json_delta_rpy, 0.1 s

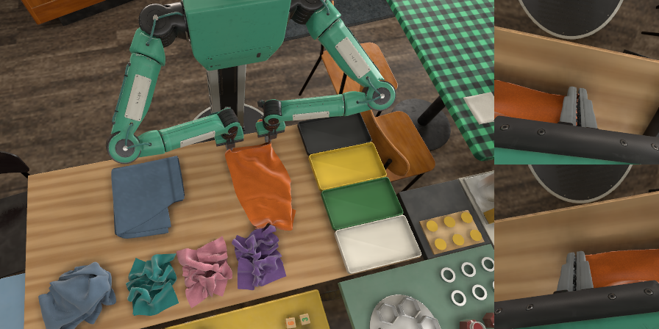R 323 -82 36, 0 0 -100, 0 100 0, 2. L 322 87 38, 0 0 -100, 0 100 0, 3. Base. Camera 953 -209 1293, -39 13 -91, 25 97 3

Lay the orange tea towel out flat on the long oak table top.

{"right": {"position": {"x": -0.8, "y": 0.5, "z": -1.0}, "grip": 0.03}, "left": {"position": {"x": -1.1, "y": 0.1, "z": -0.9}}}
